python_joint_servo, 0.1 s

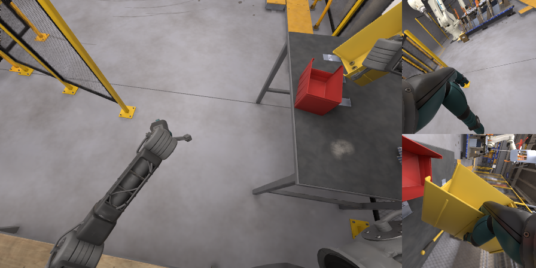R joints 0 105 -27 89 30 -63 37, 393 -838 308, -42 -77 -47, 87 -49 1, 0, tips 14 37 124, 21 47 125, 4 50 123, -12 51 121. L joints 35 16 -58 100 7 -86 59, 523 3 102, 0 0 -100, -100 0 0, 96, tips 15 12 123, 21 -106 124, 4 -106 125, -13 -107 122. Torso joints 371. Base. Camera 215 -22 752, 38 -16 -91, -38 -92 0
right.servo_j([-0.002, 1.834, -0.466, 1.551, 0.519, -1.106, 0.648])
right.gripper.move(0.000)
right.move_thumb(0.014, 0.037, 0.124)
right.move_index(0.021, 0.047, 0.125)
right.move_middle(0.004, 0.050, 0.123)
right.move_ring(-0.012, 0.051, 0.121)
left.servo_j([0.610, 0.277, -1.011, 1.748, 0.116, -1.493, 1.022])
left.gripper.move(0.096)
left.move_thumb(0.015, 0.012, 0.123)
left.move_index(0.021, -0.106, 0.124)
left.move_middle(0.004, -0.106, 0.125)
left.move_ring(-0.013, -0.107, 0.122)
torso.move(0.371)
base.move(0.000, 0.000, 0.000)

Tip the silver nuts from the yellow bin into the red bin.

right.servo_j([0.010, 1.847, -0.494, 1.555, 0.518, -1.099, 0.675])
right.move_thumb(0.022, 0.080, 0.099)
right.move_index(0.018, 0.025, 0.113)
right.move_middle(0.005, 0.044, 0.120)
right.move_ring(-0.011, 0.041, 0.116)
left.servo_j([0.611, 0.276, -1.011, 1.746, 0.116, -1.493, 1.022])
base.move(0.000, 0.000, 0.006)
